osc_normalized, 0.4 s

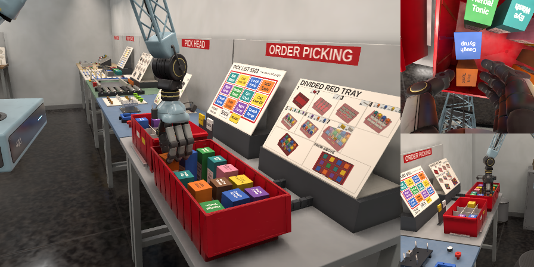R 548 169 142, 1 -3 -100, 33 -94 3, 57, tips 0 -41 176, 30 39 178, 0 39 178, -30 39 178. Base. Camera 380 -726 508, 27 91 -31, 96 -28 2

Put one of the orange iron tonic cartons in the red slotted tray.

[0.001, 0.009, -0.056, 0.000, 0.000, 0.000, 0.35, 0.000, 0.043, -0.012, 0.000, -0.025, -0.006, 0.000, -0.026, -0.006, 0.000, -0.025, -0.006, 0.000, 0.000, 0.000]
